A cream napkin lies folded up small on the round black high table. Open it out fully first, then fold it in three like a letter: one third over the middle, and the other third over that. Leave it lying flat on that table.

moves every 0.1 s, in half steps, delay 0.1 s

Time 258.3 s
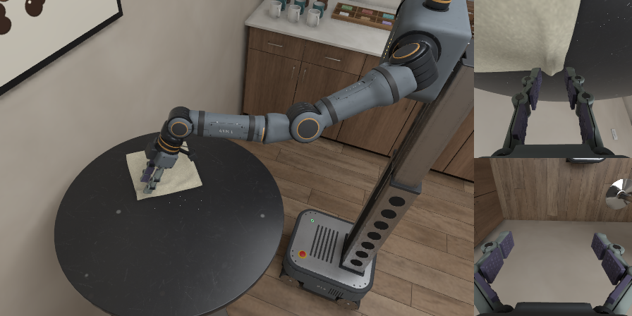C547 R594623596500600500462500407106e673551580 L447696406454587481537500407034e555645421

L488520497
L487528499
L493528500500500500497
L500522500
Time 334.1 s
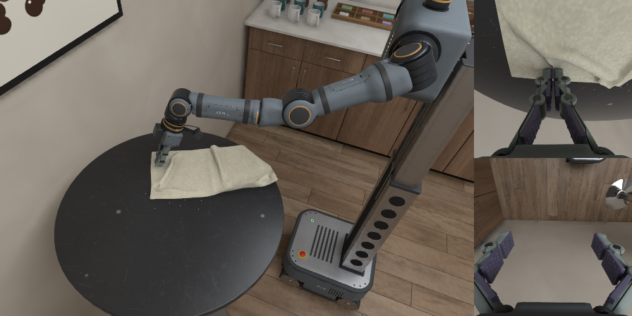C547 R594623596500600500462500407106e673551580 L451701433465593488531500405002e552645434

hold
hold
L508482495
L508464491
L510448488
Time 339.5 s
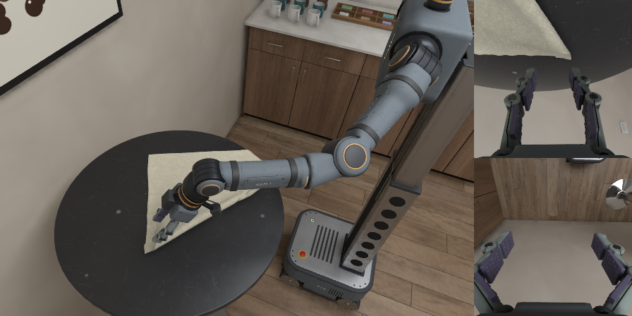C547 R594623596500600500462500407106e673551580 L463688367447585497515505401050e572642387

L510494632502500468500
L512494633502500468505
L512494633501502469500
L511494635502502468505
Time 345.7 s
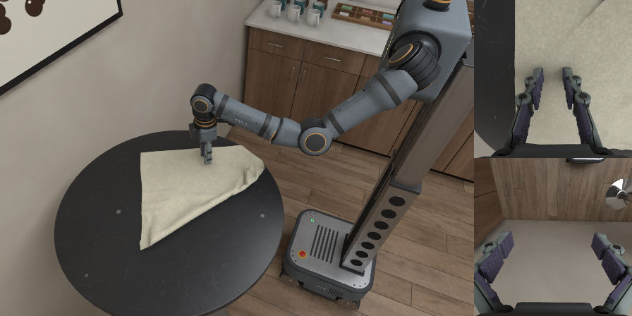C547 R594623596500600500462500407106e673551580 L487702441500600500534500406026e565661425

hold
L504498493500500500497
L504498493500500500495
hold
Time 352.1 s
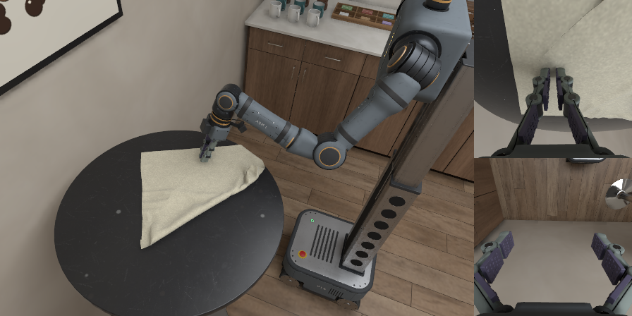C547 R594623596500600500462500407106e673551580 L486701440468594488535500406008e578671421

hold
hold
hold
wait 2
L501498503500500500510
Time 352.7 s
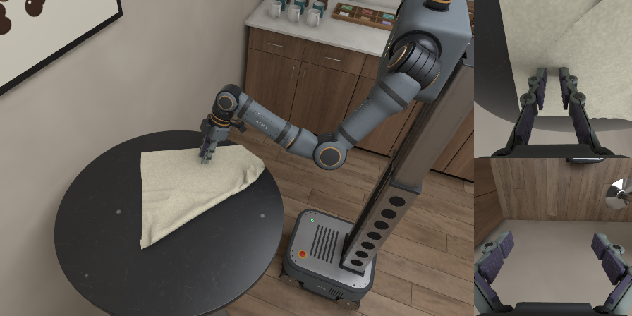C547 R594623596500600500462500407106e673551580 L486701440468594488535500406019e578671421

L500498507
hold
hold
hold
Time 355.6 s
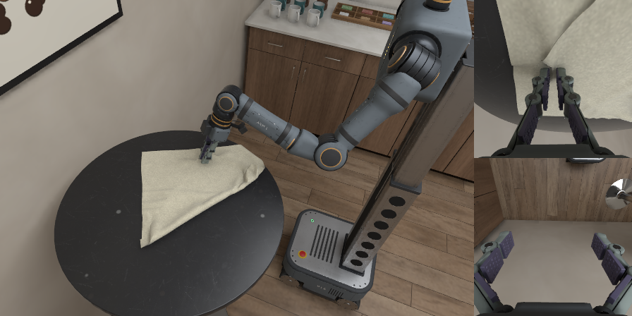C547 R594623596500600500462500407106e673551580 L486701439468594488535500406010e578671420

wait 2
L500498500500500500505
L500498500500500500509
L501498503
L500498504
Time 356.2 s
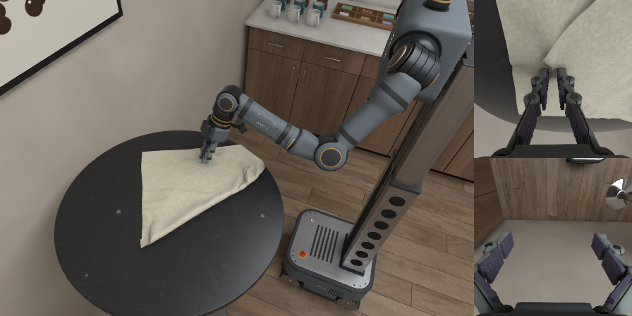C547 R594623596500600500462500407106e673551580 L486701439468594488535500406019e578671420

hold
hold
hold
hold
hold
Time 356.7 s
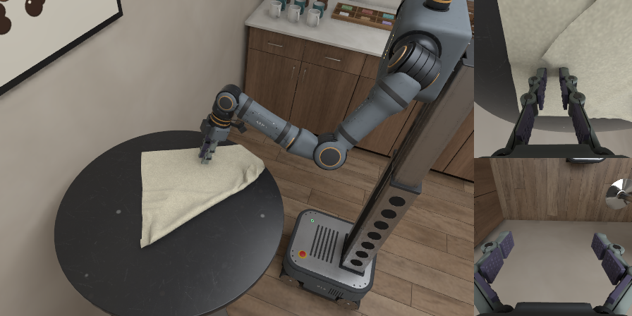C547 R594623596500600500462500407106e673551580 L486701440468594488535500406019e578671420

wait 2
L503498499500500500495
L504498498
hold
L503498495499500502497
L504498493
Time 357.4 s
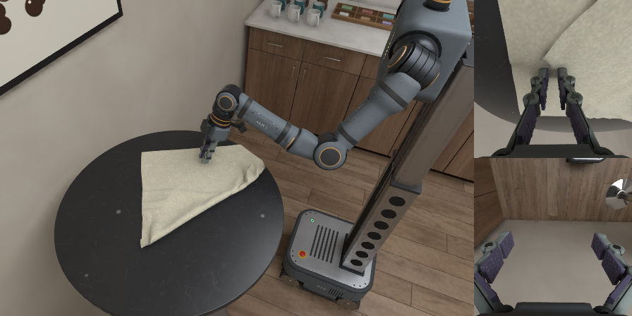C547 R594623596500600500462500407106e673551580 L486701440468594488535500406014e578671420

hold
hold
hold
hold
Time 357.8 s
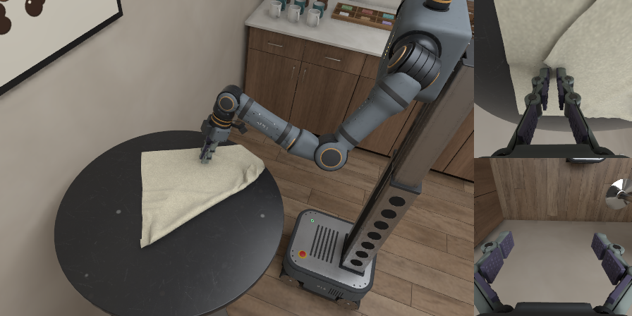C547 R594623596500600500462500407106e673551580 L486701439468594488535500406010e578671420

L501498498500500500497
L502498497500500500495
L503498495
hold
hold
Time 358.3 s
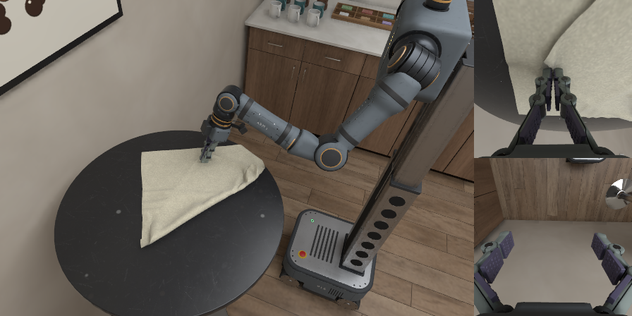C547 R594623596500600500462500407106e673551580 L486701439468594488535500406002e578671419

L504498498
hold
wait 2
L503480492503498495500
L504464486504496491500
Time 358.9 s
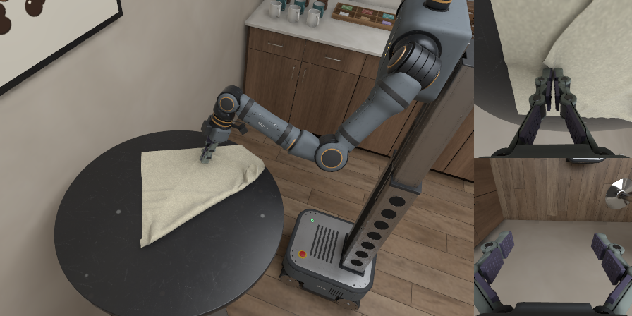C547 R594623596500600500462500407106e673551580 L486701439468594488535500406002e578671419

L506448480506494487500
L507444478507494485500
L505456484
hold
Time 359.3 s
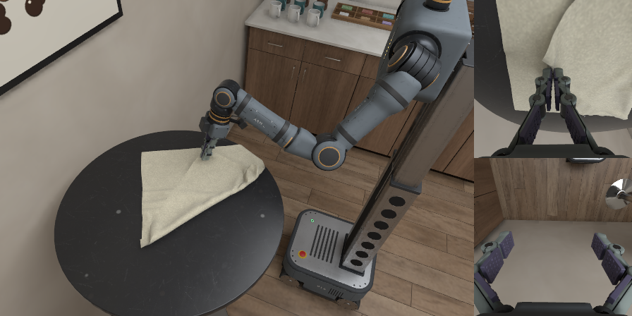C547 R594623596500600500462500407106e673551580 L487695436474596490537500407002e575668417

hold
hold
hold
hold
L518468476511496490500
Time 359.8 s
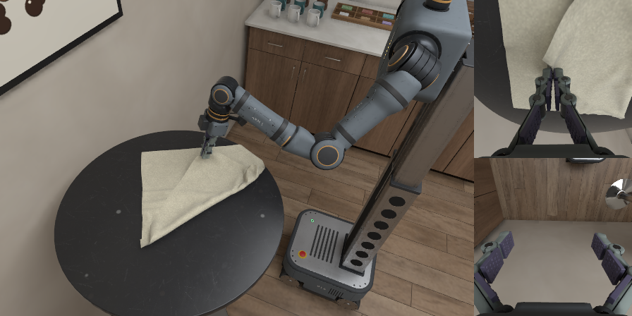C547 R594623596500600500462500407106e673551580 L487693436476597491538500407002e573666416

L535440453524492482500
L552418426533488474500
L566416412537486469500
L576426399537484464500
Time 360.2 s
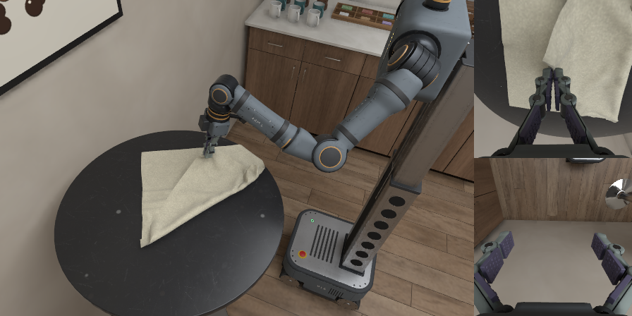C547 R594623597500600500462500407106e673551580 L491685429484599500542507409002e572657402

L581440395536484462500
L579458399538484460500
L575474405538486460500
L568486416539486461500
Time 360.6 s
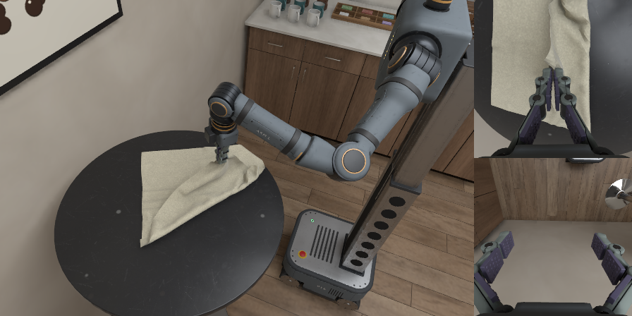C547 R594623596500600500462500407106e673551580 L501678416500599515549513414002e576645386

L562496421540484464500
L557504425543484466500
L556510427544482469500
L557518425544480471500
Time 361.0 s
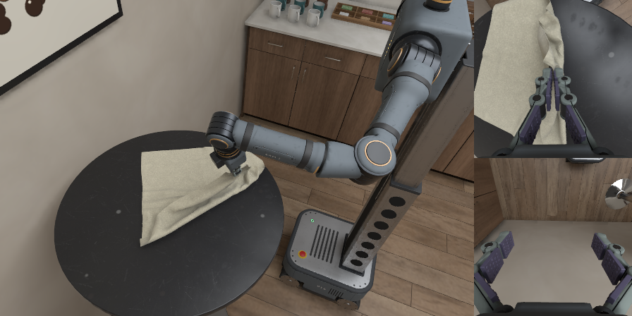C547 R594623596500600500462500407106e673551580 L510677404516592536559520422002e582632375

L561526423542480472500
L570536417538478474500
L578546408534480477500
L583556404526482481500
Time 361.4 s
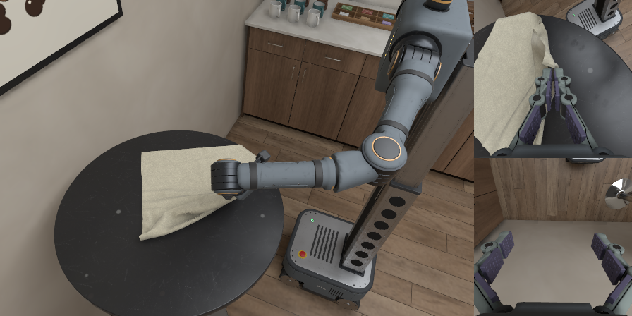C547 R594623596500600500462500407106e673551580 L518681392525578557570527434002e585628373

L584560406519486486500
L577564416508492491500
L570562428500496496500
L562562437497498498500
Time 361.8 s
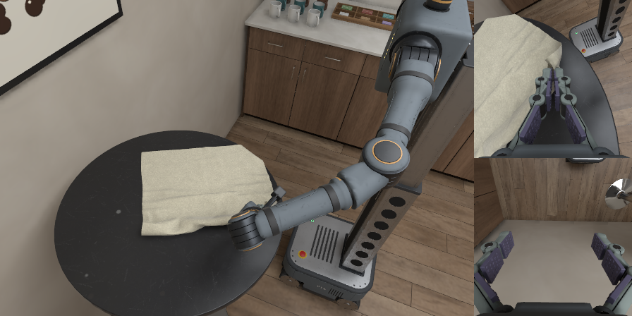C547 R594623596500600500462500407106e673551580 L531691376525568569578528444002e587631372

L555558447
L540542464497500498500
L525524480
hold
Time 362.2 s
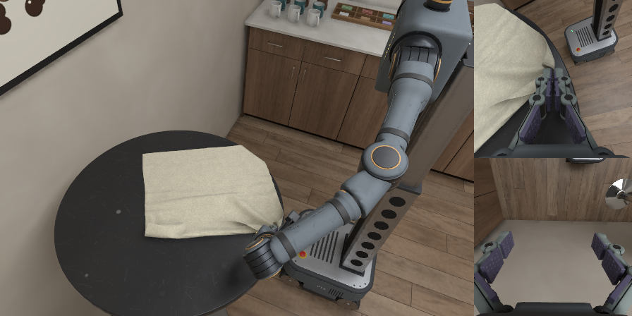C547 R594623596500600500462500407106e673551580 L538700368525568569579527444002e588635373

hold
hold
hold
hold
hold
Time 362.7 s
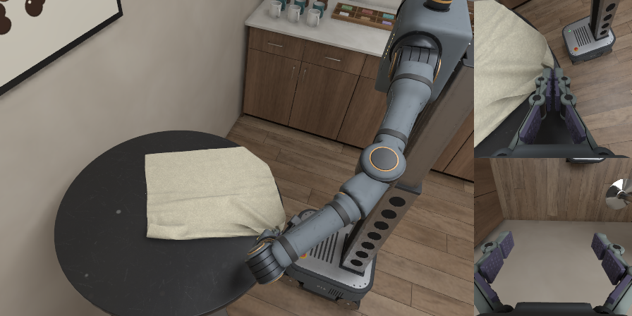C547 R594623596500600500462500407106e673551580 L539701368526569568578526444002e588636373

hold
L503496502
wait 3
L508494491492504502504
L515492481485508502511
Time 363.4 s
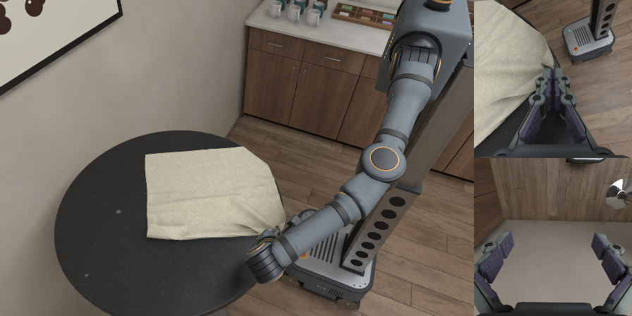C547 R594623596500600500462500407106e673551580 L539700368526569568578526444002e588635373

L517490477482510503500
L516490482486510500520
L516490486491508499500
L510488488493506500507
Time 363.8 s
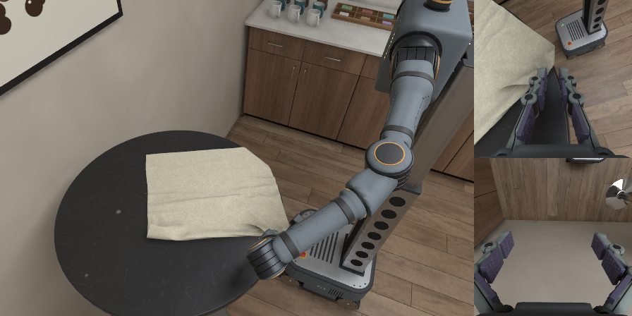C547 R594623596500600500462500407106e673551580 L541700364528574561575522438023e590629370

L497478479493502503500
L481464471496500507506
L455454466494500517500
L435452472491502525500
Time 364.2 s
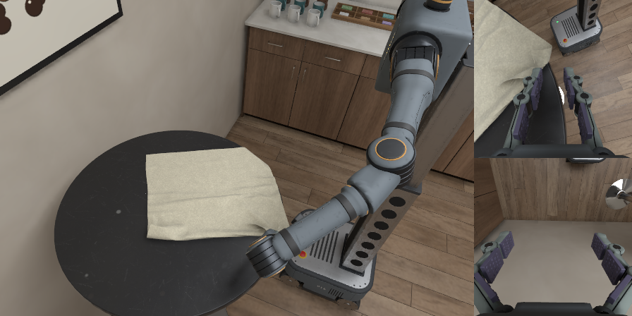C547 R594623596500600500462500407106e673551580 L540697362528576558574521436034e589627370

L416458482482510529500
L406466495472518529500
L399472502466522528500
L396476507461524527500
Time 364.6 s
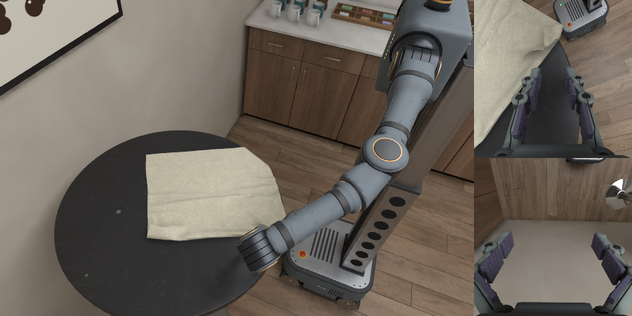C547 R594623596500600500462500407106e673551580 L528691358520584550567525431034e583629373

L394478510460526529500
L390480513459526531500
L384482518462526533500
L379486522466526535500
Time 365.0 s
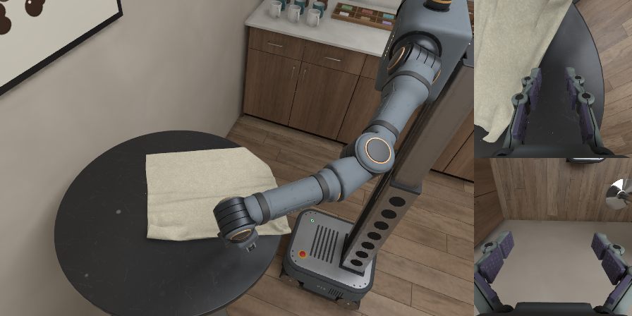C547 R594623596500600500462500407106e673551580 L514688359514594532556520420034e579631377

L376488530470526536500
L374492533472526537500
L375494536475526539500
L376496537479526541500
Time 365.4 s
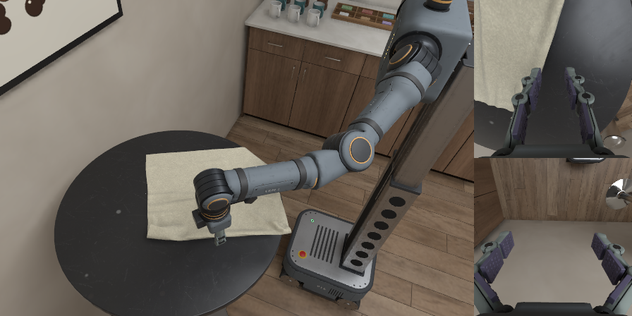C547 R594623596500600500462500407106e673551580 L493687363498599515540514409034e569635387

L377496536479526544500
L380496535481526547500
L384496533483526549500
L391496530484524547500
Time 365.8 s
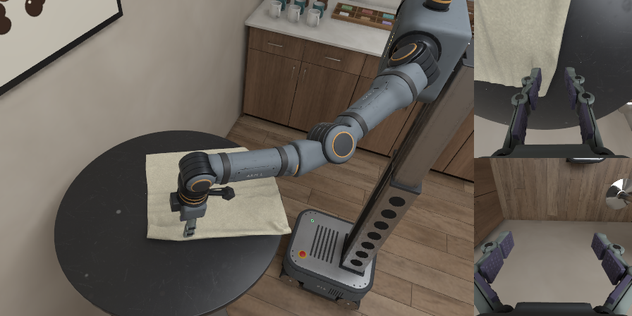C547 R594623596500600500462500407106e673551580 L477687367481598507527512404034e564635393

L419496522489518536500
L451496516492510523500
hold
hold
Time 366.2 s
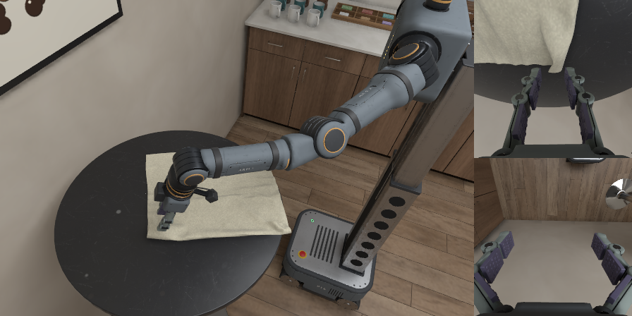C547 R594623596500600500462500407106e673551580 L463687371463593504514510402034e561636397

hold
hold
L487516532493498503480
L468534560487494506466
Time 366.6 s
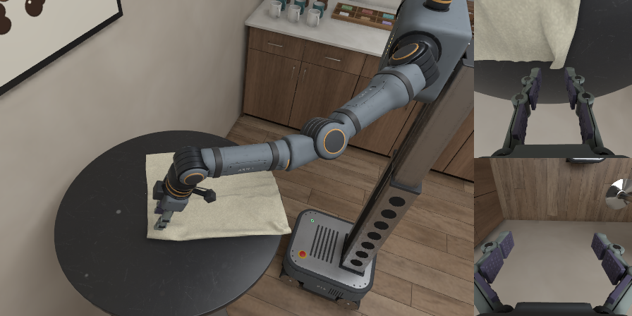C547 R594623596500600500462500407106e673551580 L462687371461592503513509401034e561637397

L457552579483494508500
L457558575483492508500
L469558552
L482552524492498505500
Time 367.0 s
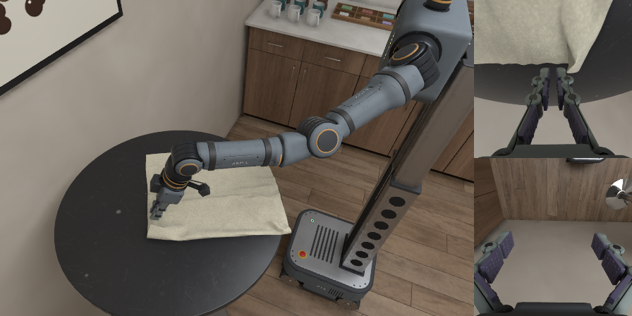C547 R594623596500600500462500407106e673551580 L456694381458591495516502401000e559641405

L496540495495498504500
L504524472497500505500
L511512457498500506500
L513504449498500506500
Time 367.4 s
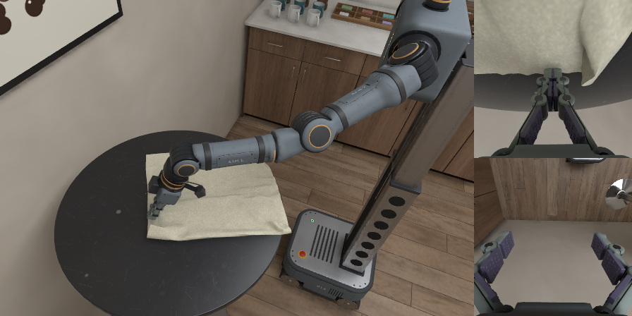C547 R594623596500600500462500407106e673551580 L454701381457590492517500401000e557641407

L515500448498500506500
L515498448497500508500
L514498445499500509500
L516498446498500511500
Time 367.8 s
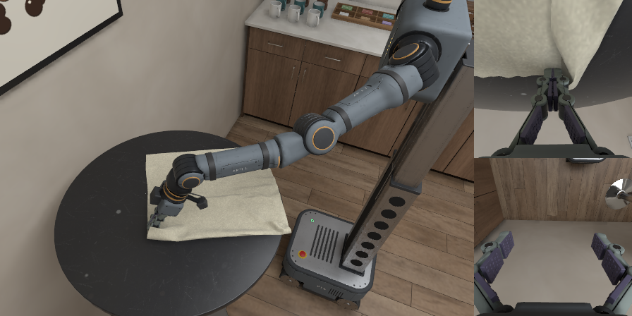C547 R594623596500600500462500407106e673551580 L455701374454589492517500401000e558640404

L517496444498500511500
L517498444498500511500
L516496446498500511500
L516496446499500513500
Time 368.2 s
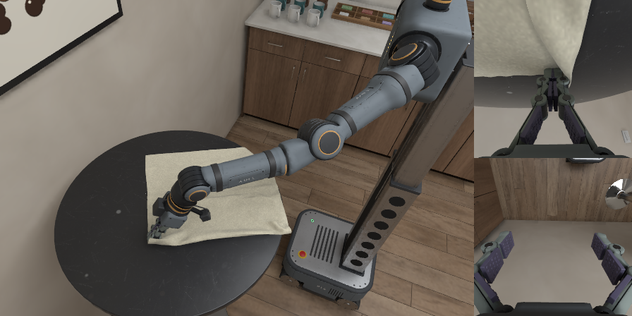C547 R594623596500600500462500407106e673551580 L457702364449586491517500401000e562640399

L516496446498500515500
L516496446496500517500
L516496446496500517500
L516496446496500517500
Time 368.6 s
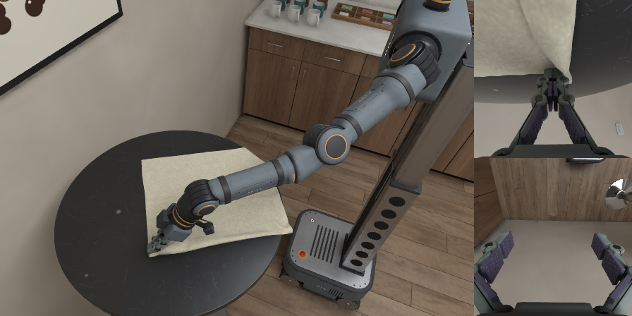C547 R594623596500600500462500407106e673551580 L459702357444582490517500401000e564641396

L517498447496500517500
L518496445495500518500
L518492450496500517500
L520484454498500515500
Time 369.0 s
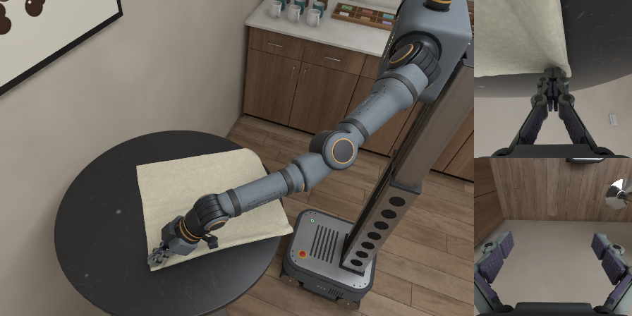C547 R594623596500600500462500407106e673551580 L461702348436576489517500401000e569642391

L522462466
L525444487500500500511
L522432528502500485500
L519434571505500470521
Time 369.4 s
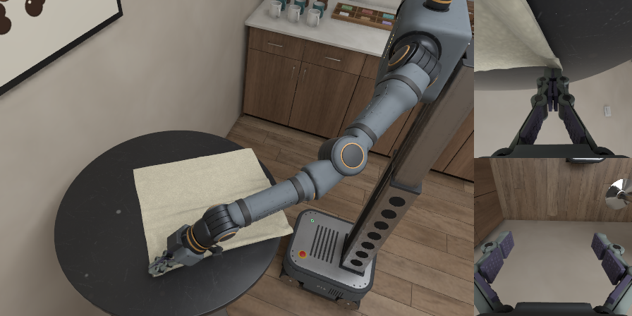C547 R594623596500600500462500407106e673551580 L464697343433573488517500401000e575641385

L515440602507500459500
L512446619509500453514
L508452624507498452500
L505460629507498455511
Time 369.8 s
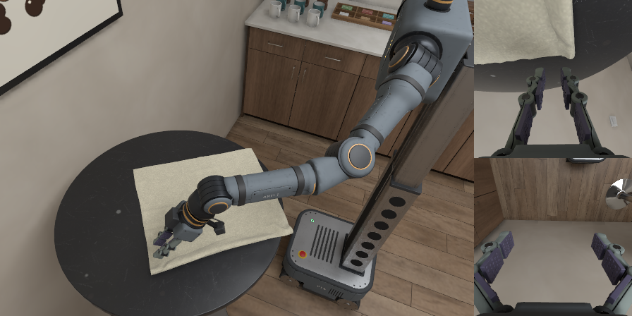C547 R594623596500600500462500407106e673551580 L465689357448585491517500401030e572640387

L502472630507498459500
L500482633507500467509
L499494635506500473500
L496502635505500477509
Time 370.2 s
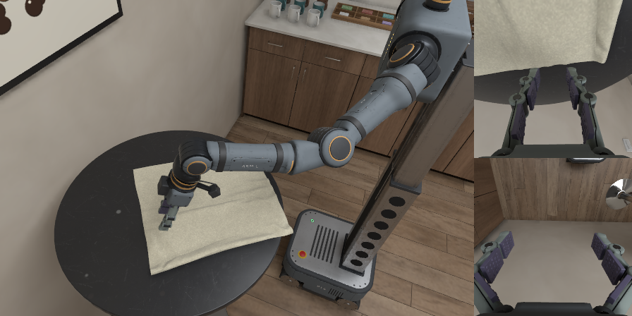C547 R594623596500600500462500407106e673551580 L465685373465593494517500402042e564641395

L494508636503500481500
L491512637502500482509
L492514635502500482500
L492516635502500485509
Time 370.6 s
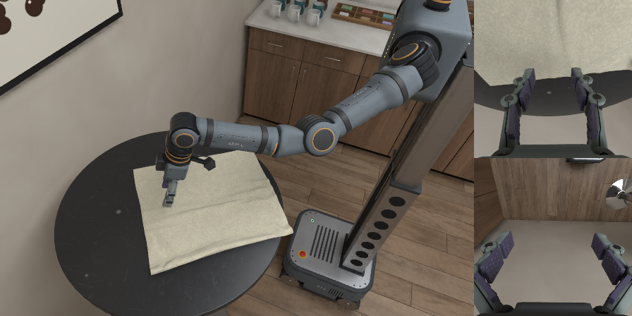C547 R594623596500600500462500407106e673551580 L464687393475597496518500402057e558642407

L493514633502500485500
L493514626502500485500
L496508595
hold
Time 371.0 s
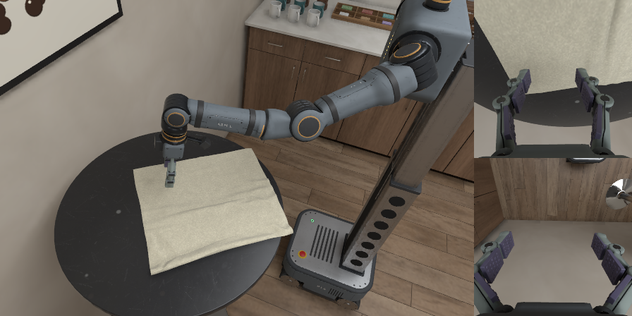C547 R594623596500600500462500407106e673551580 L462689413483599497518500402066e553641420

hold
R504498498
hold
hold
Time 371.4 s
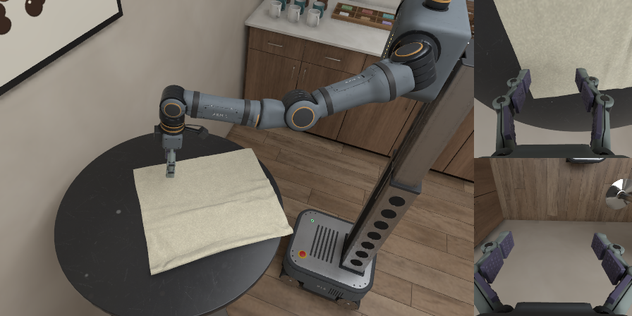C547 R594623596500600500462500407106e673551580 L461690420486599497518500402066e551639425

hold
hold
L531502474500498496492
L555504447502496494485
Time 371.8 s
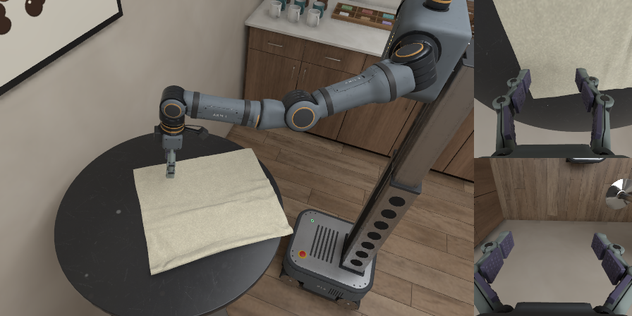C547 R594623596500600500462500407106e673551580 L461690420486599497518500402066e551639425

L578506422501494491500
L588506411502494489481
L593506407500494488500
L594508408501492487493
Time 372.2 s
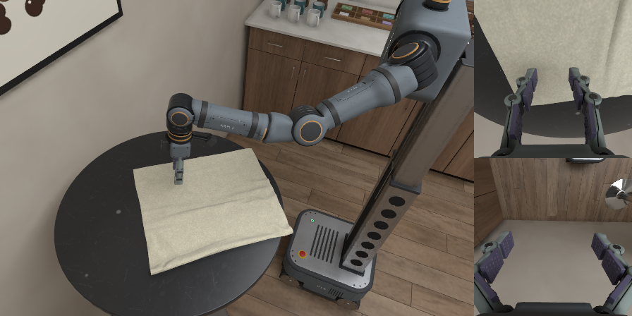C547 R594623596500600500462500407106e673551580 L471691410490600497521499402044e559648412

L593508410501492487500
L592508412501492487491
L592506412501492487500
L593506410501492487491
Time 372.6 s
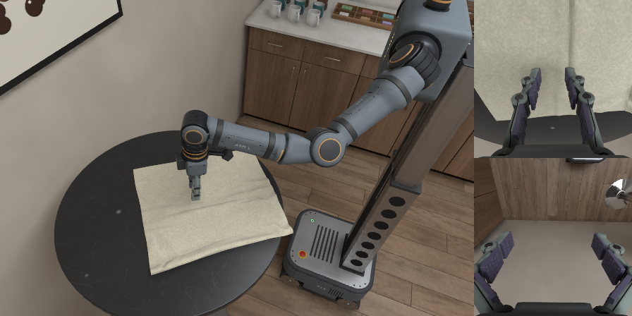C547 R594623596500600500462500407106e673551580 L484693396497600497524498403030e568649397

L594504408501492487500
L594504408501492487491
L594504408503494488500
L588504414503494488500
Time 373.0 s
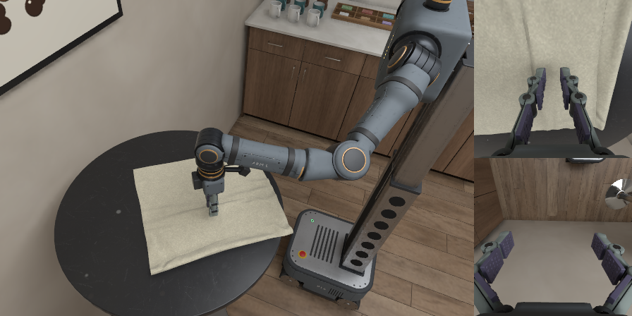C547 R594623596500600500462500407106e673551580 L498694382503600498528497404015e579642382

L566502438
L542498465502496494500
hold
hold
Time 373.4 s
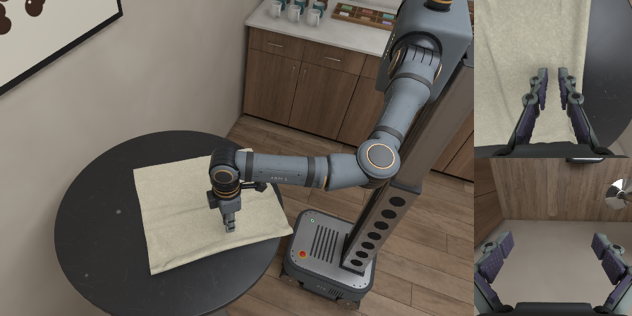C547 R594623596500600500462500407106e673551580 L507695373507600499530497405016e584633375

hold
hold
L506512494
L508526491
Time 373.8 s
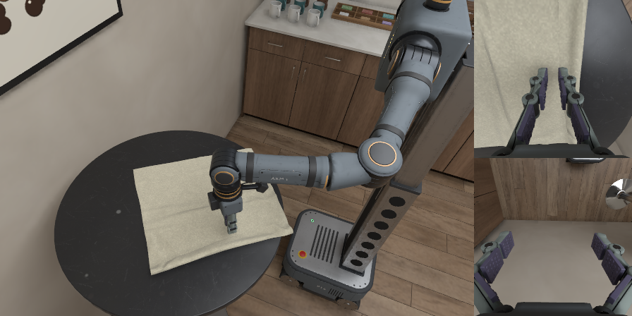C547 R594623596500600500462500407106e673551580 L507695373508600499531497405016e584633374

L508534491
L506532494
L504526498
L503520499500500500507
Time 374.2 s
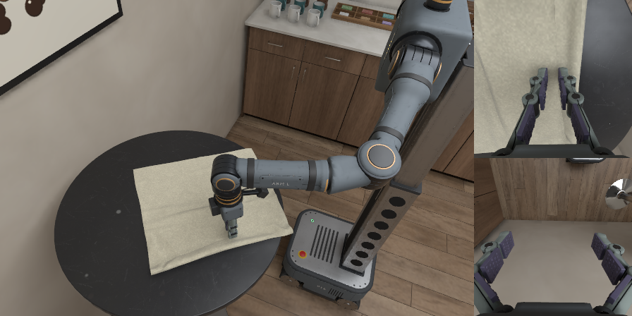C547 R594623596500600500462500407106e673551580 L508700371508600499531497405016e585635375

L506512499
L506504494500500500513
L508502491
L506502490502500501507
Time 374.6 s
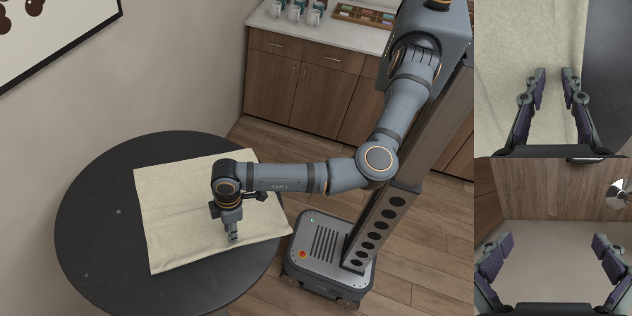C547 R594623596500600500462500407106e673551580 L508702371508600499531497405028e584637376

L508502488
L508502488502500501509
L508502488500500500500
L509502489
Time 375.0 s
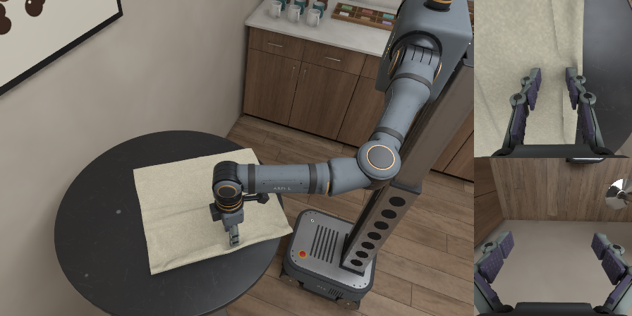C547 R594623596500600500462500407106e673551580 L508702369507600500531498405043e585635375

hold
L506502494
hold
hold
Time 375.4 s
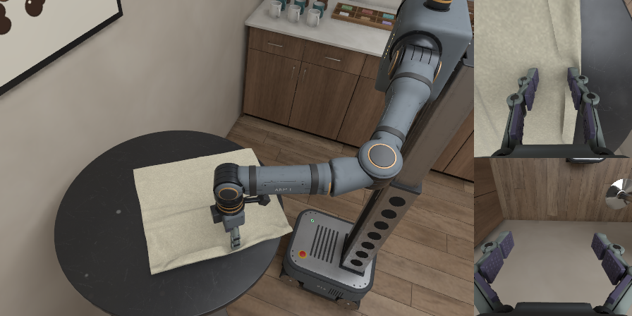C547 R594623596500600500462500407106e673551580 L509702368507600500531498405043e585634374

hold
L505504496498500499507
L507504493498500499514
L506504490
L508504488498500499518
